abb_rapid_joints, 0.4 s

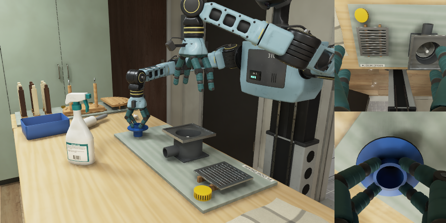R joints 70 55 -75 80 -101 86 68, 532 -353 68, 0 0 -100, -71 71 0, 21, tips 19 -18 129, 19 18 130, -19 18 130, -19 -19 130. L joints 100 16 -72 64 -90 113 -41, 544 93 324, 0 0 -100, 0 -100 0, 112, tips 19 66 131, 19 -66 131, -19 -66 131, -19 66 131. Torso joints 782. Base. Camera 1025 765 458, -49 -83 -26, -86 50 0
T_ROB_R: MoveAbsJ [69.6,55.4,-74.7,79.8,-101.0,86.3,68.1], vmax, fine, tool0;
T_ROB_R: g_MoveTo 20.6;
T_ROB_R: Set_thumb [19.1,-18.4,129.2];
T_ROB_R: Set_index [18.6,18.4,129.9];
T_ROB_R: Set_middle [-18.6,18.1,129.9];
T_ROB_R: Set_ring [-18.6,-18.7,129.9];
T_ROB_L: MoveAbsJ [100.4,16.2,-72.2,63.5,-90.1,112.9,-41.1], vmax, fine, tool0;
T_ROB_L: g_MoveTo 111.7;
T_ROB_L: Set_thumb [18.6,66.1,131.0];
T_ROB_L: Set_index [18.6,-66.1,131.0];
T_ROB_L: Set_middle [-18.6,-66.1,131.0];
T_ROB_L: Set_ring [-18.6,66.2,131.0];
Set_torso [782.4];
Set_base [0.0,0.0,0.0];

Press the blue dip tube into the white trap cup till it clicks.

T_ROB_R: MoveAbsJ [72.8,55.9,-73.3,84.2,-99.7,91.3,71.6], vmax, fine, tool0;
T_ROB_R: g_MoveTo 5.8;
T_ROB_R: Set_thumb [18.6,-0.9,121.8];
T_ROB_R: Set_index [18.6,-9.4,115.7];
T_ROB_R: Set_middle [-18.6,-9.6,115.9];
T_ROB_R: Set_ring [-18.6,9.7,115.7];
T_ROB_L: MoveAbsJ [100.3,16.3,-72.2,63.7,-90.1,112.9,-41.1], vmax, fine, tool0;
T_ROB_L: g_MoveTo 89.8;
T_ROB_L: Set_thumb [18.6,52.1,131.5];
T_ROB_L: Set_index [18.6,-52.7,131.4];
T_ROB_L: Set_middle [-18.6,-52.7,131.4];
T_ROB_L: Set_ring [-18.6,52.7,131.4];
Set_base [0.1,-0.1,0.0];
